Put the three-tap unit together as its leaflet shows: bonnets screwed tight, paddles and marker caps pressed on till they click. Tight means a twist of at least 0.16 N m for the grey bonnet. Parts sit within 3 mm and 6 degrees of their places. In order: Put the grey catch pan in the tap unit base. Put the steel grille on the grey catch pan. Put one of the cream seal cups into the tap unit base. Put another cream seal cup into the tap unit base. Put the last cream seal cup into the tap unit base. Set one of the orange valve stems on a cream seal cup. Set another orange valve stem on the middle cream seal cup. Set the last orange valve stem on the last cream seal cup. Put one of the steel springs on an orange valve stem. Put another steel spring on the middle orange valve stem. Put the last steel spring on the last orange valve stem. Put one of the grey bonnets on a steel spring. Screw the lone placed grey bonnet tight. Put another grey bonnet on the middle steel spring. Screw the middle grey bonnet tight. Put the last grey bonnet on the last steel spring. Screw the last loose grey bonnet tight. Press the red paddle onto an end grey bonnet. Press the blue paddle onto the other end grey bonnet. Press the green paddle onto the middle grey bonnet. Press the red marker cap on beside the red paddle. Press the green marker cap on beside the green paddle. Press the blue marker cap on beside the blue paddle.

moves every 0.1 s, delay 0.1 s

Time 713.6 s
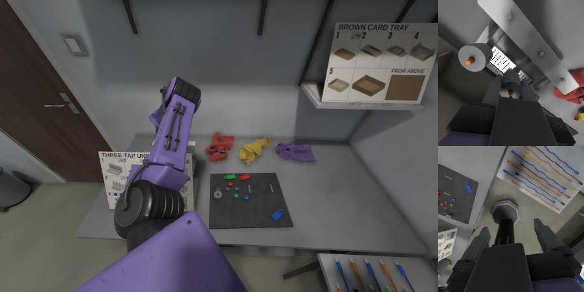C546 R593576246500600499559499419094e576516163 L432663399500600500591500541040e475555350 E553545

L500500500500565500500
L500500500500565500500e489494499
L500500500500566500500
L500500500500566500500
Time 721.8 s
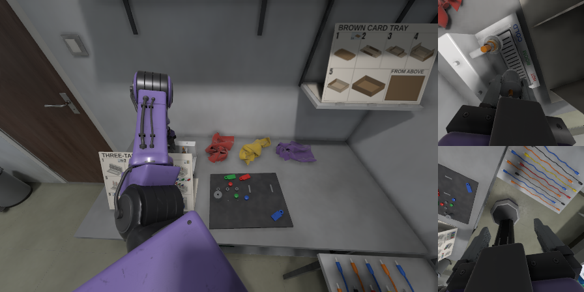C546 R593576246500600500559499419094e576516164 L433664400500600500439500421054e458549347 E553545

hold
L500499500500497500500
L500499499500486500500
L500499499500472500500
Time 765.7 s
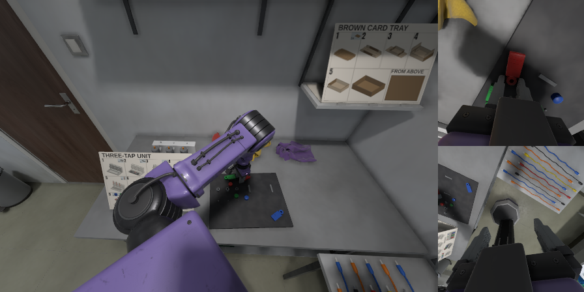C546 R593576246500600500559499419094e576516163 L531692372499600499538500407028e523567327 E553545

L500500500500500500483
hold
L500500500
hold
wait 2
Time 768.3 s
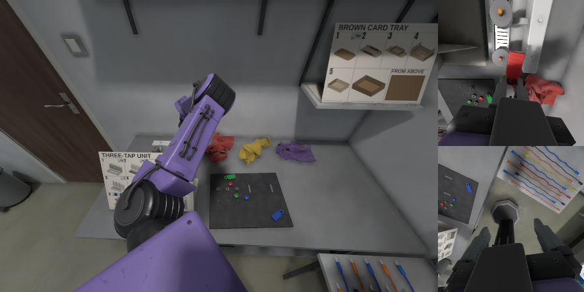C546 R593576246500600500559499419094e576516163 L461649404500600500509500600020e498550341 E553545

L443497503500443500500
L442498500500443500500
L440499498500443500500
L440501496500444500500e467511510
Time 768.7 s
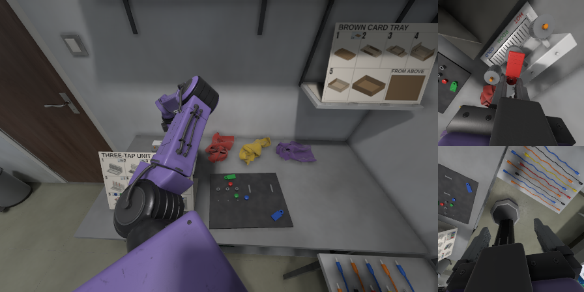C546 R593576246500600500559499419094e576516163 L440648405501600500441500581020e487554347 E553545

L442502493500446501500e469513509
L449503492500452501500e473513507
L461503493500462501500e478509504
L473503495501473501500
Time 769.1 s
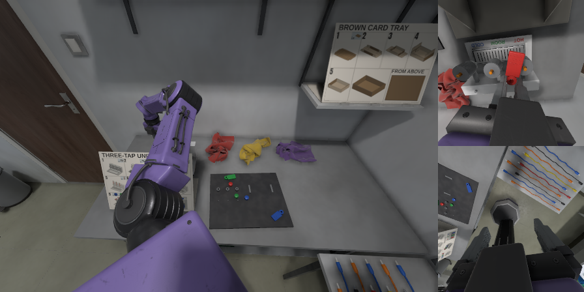C546 R593576246500600500559499419094e577516163 L420649404500600500404500529020e475558350 E553545

L482504496501482501500
L488505497500488500500
L493504498500493500500
hold
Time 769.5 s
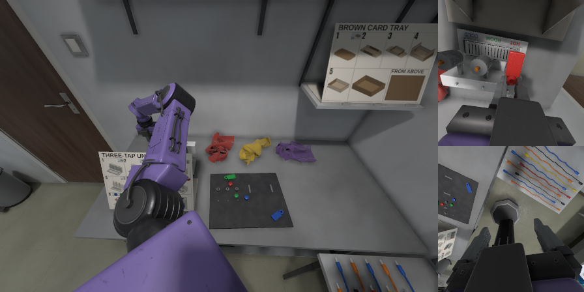C546 R593576246500600500559499419094e576516163 L413651403500600500400500506020e470560351 E553545

hold
hold
L501501500500502500500
L502503500500504500500
L502505500
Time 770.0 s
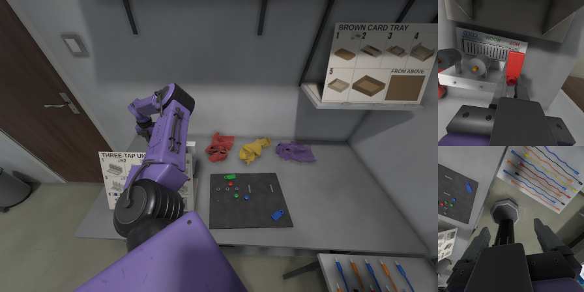C546 R593576246500600499559499419094e576516163 L413651403500600501400500505020e469561352 E553545

L501507500
hold
hold
hold
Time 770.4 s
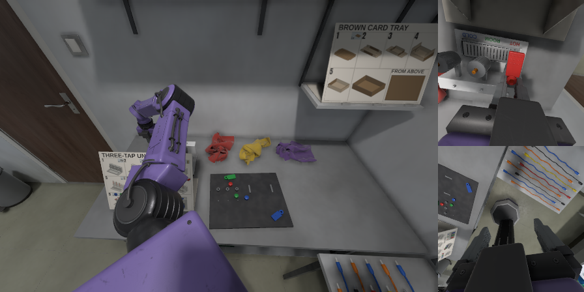C546 R593576246500600499559499419094e576516163 L414653402500600500400500508020e469562352 E553545

hold
L500504500
L500507500
L500509500
L500508500
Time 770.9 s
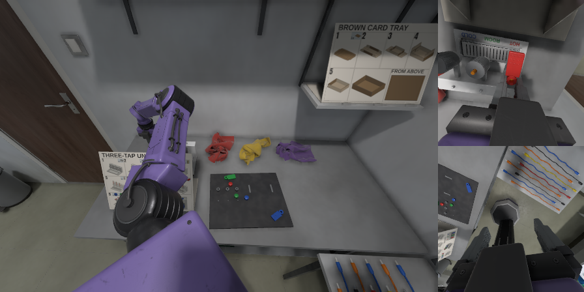C546 R593576246500600499559499419094e576516163 L413654403500600500400500508020e469562352 E553545

L501506499
hold
hold
hold
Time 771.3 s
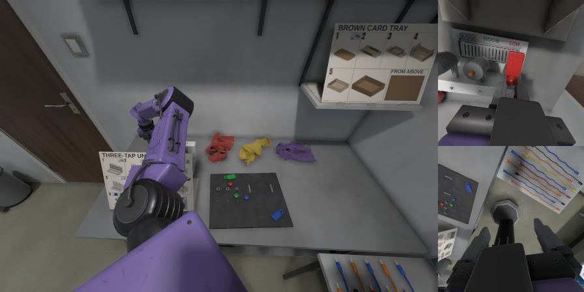C546 R593576246500600500559499419094e576516164 L413656403499600501400499508020e468563352 E553545

L501501499
L501498499
L501497499
hold
hold
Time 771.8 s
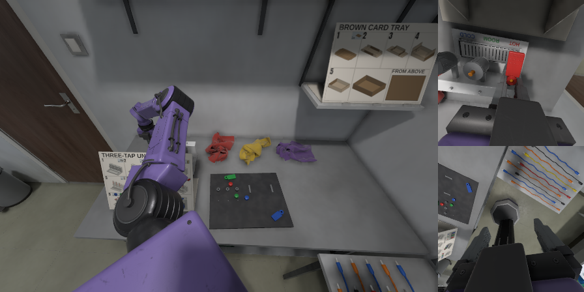C546 R593576245500600499559499419094e577515163 L414656402500600501400500508020e469562352 E553545

hold
L501497499500500500515
hold
hold
hold
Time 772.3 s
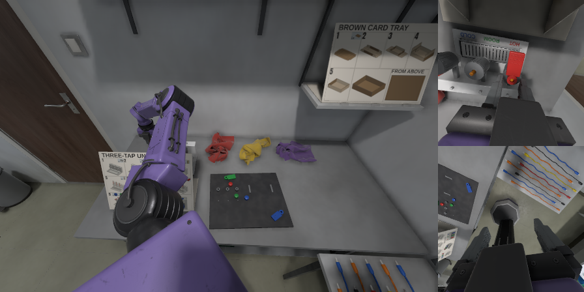C546 R593576246500600499559499419094e576516163 L413655402499600501400499508035e469562352 E553545

hold
hold
hold
hold
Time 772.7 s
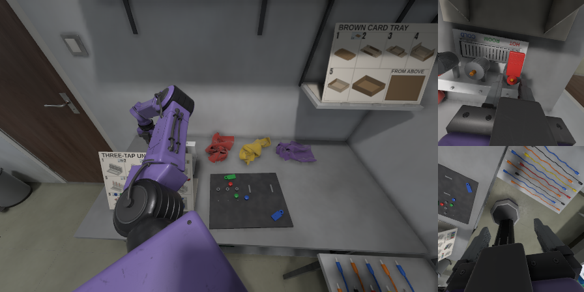C546 R593576246500600499559499419094e577516163 L414655402500600501400500508035e469562352 E553545

Le493494499
Le485486497
Le478479494
Le476479493
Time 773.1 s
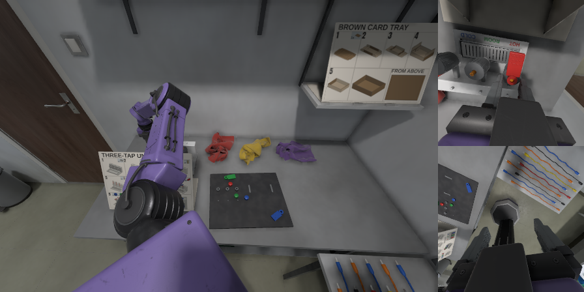C546 R593576246500600499559499419094e576516163 L413655402500600501400500508035e466560351 E553545

Le474481492
Le475485492
Le474487491
Le475489491
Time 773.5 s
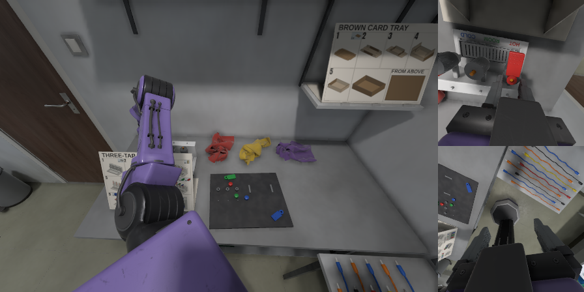C546 R593576246500600499559499419094e576516163 L413655402500600501400500508035e455552348 E553545

hold
hold
hold
hold
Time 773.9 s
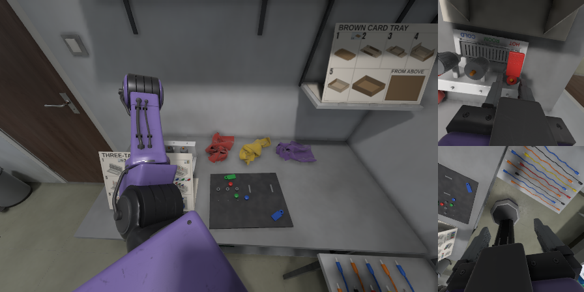C546 R593576246500600499559499419094e577516163 L414655402500600501400500508035e451550347 E553545

L503489500500501500500
L508480500500504500500
L525478502500514500500
L544485503500525500504
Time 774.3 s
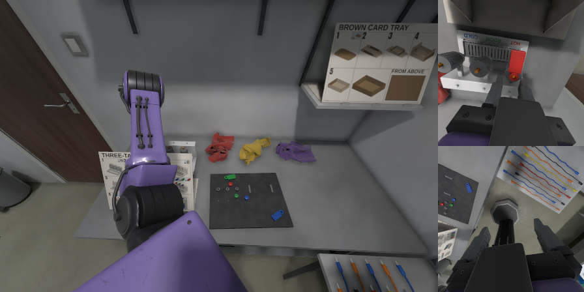C546 R593576246500600499559499419094e577516163 L417650403500600501401500514035e454546345 E553545

L562493506500534500500
L571498506499538500500
L573501504499540500500e523488496
L572502501499541500500
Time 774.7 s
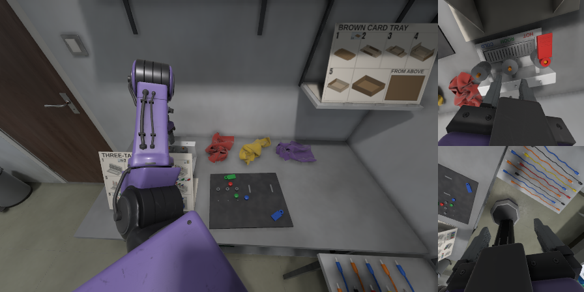C546 R593576246500600499559499419094e576515163 L437648404500600501414499551039e461541344 E553545

L570503497500542499500
L570503495500542499500
L570505493500543499500
L570506491500543500500
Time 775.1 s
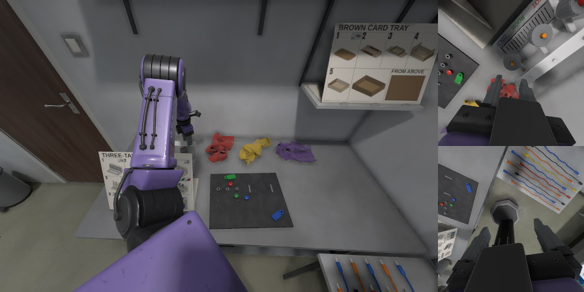C546 R593576246500600499559499419094e577516164 L463649403500600500452500588039e469538342 E553545

L568506489500543500500
L567505488500543500500
L566506485500544499500
L566508481499544499500
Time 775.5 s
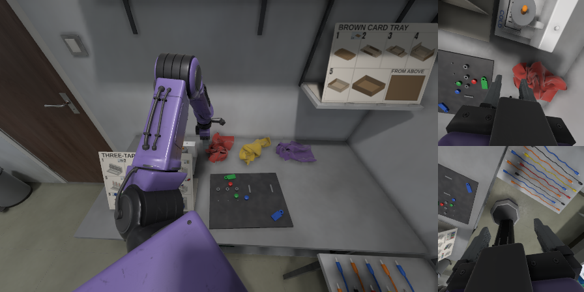C546 R593576246500600499559499419094e576515163 L487652398500600501505500600039e478537341 E553545

L566509476499544499500e519503498
L566509473500544500500e520503497
L564510470500544500500e521504496
L561511467500544499500
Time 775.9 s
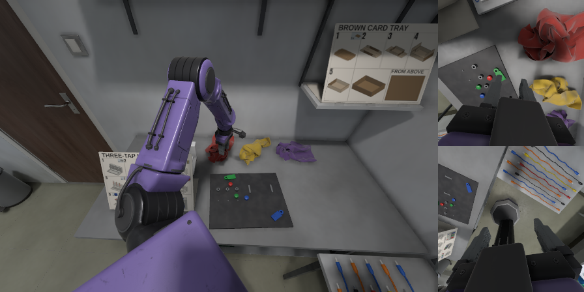C546 R593576246500600499559499419094e576516163 L511655389500600500557500582039e486538340 E553545

L559511464500544499500
L558511462500544499500
L557512460500543500500
L555514457499543500500
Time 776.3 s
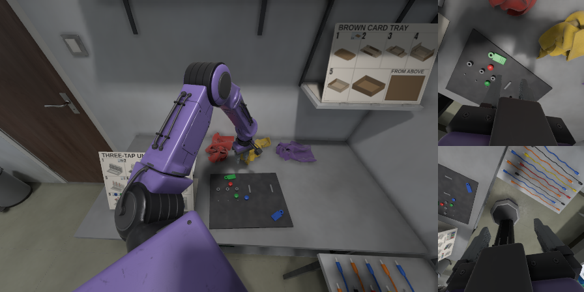C546 R593576246500600499559499419094e576516163 L532659376500600500592500539039e495540337 E553545

L554514455499542500500
L553514453500542499500
L551514451500542499500e526514489
L549515449500541499500e526516489
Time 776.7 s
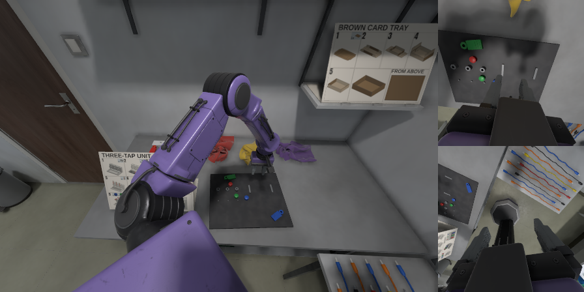C546 R593576246500600499559499419094e576516163 L551664360500600500599500486039e505544333 E553545

L546517448500540500500
L544519446500539500500
L542522446499539500500
L539524448499536499500
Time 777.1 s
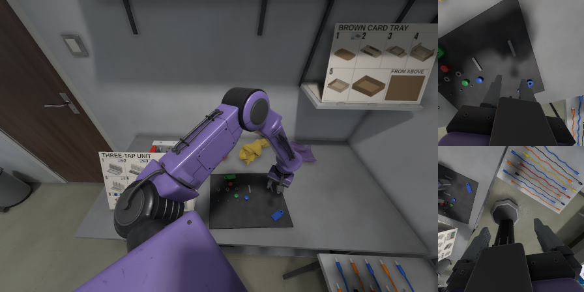C546 R593576246500600499559499419094e576516163 L568671341499600500579501439039e516550328 E553545

L530527458500529499500
L519527470500520499500
L509519485500510499500
hold
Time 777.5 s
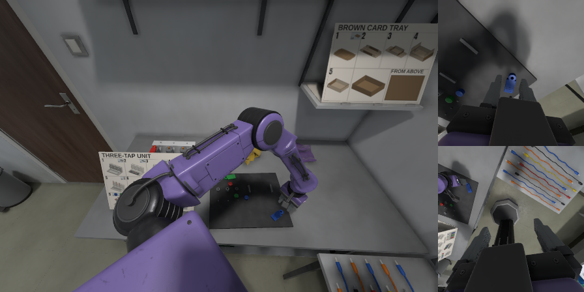C546 R593576246500600500559499419094e576516164 L578680327499600500554500416039e525560322 E553545

L501501500
L500500500500500500500
hold
hold
